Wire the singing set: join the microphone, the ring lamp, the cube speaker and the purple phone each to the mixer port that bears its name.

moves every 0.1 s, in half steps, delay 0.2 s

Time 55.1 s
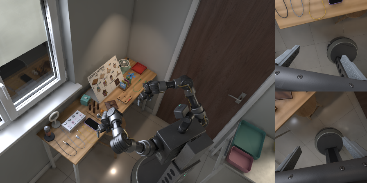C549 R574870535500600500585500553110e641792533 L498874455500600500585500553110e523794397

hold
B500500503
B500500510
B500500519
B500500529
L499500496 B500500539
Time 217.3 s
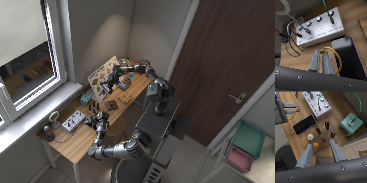C549 R480890553459584466437501578045e566822595 L453915502435574513567550555009e487875418

L495498513524468495500
L493498513523468497500
L492498510521468496500
L490498510521468496500
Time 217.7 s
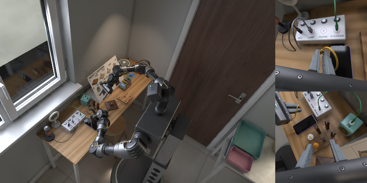C549 R480890553459584466437501578045e566822595 L451915504435575510555537575009e488874423

L489500512521468496500
L487500512521468496500
L485500513521468496500
L483500513523468499500
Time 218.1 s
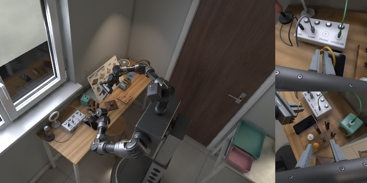C549 R480890553459584466437501578045e566822595 L449914507435575507537524590009e490873429

L484500515523468499500
L483498513521470498500
L485498513517472498500
L486498509513478499500
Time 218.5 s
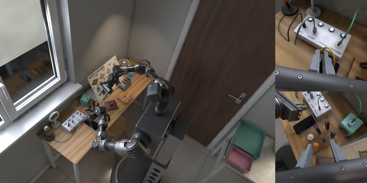C549 R480890553459584466437501578045e566822595 L446914510435576504513507599009e493873435

L490500506510484500500
L495500503
hold
hold
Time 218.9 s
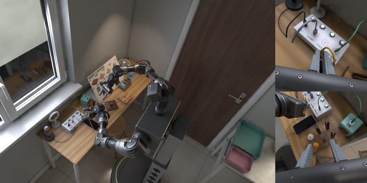C549 R480890553459584466437501578045e566822595 L444914511435576501502500600009e495872438

hold
L494500501
L485500503500500498500
L476502505
L472502508
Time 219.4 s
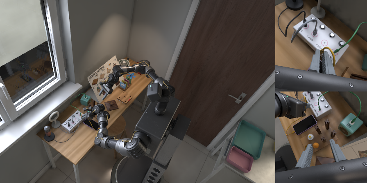C549 R480890553459584466437501578045e566822595 L442914512435576501502500600009e495872439

L470504508
L472504508
L472506506
L476506507
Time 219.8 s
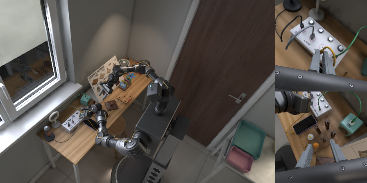C549 R480890553459584466437501578045e566822595 L437915513436577501502500600009e496871442

L483508504
L489508504
hold
L498500502
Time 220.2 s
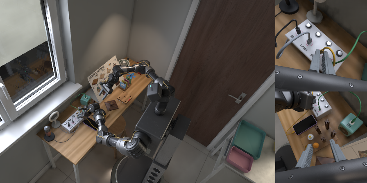C549 R480890553459584466437501578045e566822595 L433917514436576501502500600009e497870444

hold
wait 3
L498502498
L498504498
L498506498
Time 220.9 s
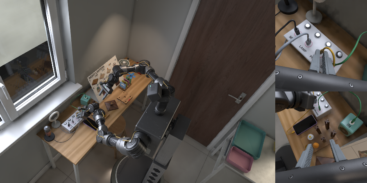C549 R480890553459584466437501578045e566822595 L432917514435576502502500600009e497869444

L500504500
L500502500
L500502500
L500502500
